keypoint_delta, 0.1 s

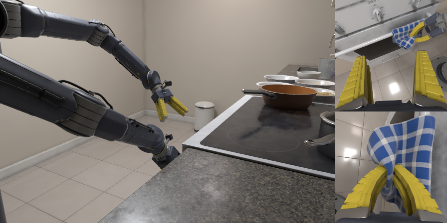R 65 549 958, 54 79 30, 80 -37 -47, 4. L 41 375 1188, 52 64 -57, -74 0 -68, 110. Camera 1226, 0 28 96, 100 -1 0

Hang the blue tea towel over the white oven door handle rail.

R500500500480509512520491489
